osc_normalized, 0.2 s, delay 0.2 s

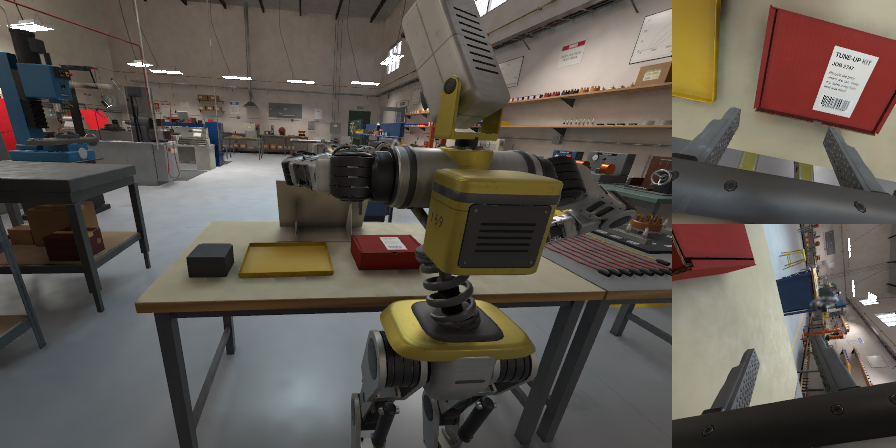R 380 -223 149, 98 4 -21, 21 1 98, 55. L 429 78 212, 0 0 -100, 4 -100 0, 88. Base. Camera -512 311 485, 94 -10 -32, -9 -99 5

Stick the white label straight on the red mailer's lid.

done
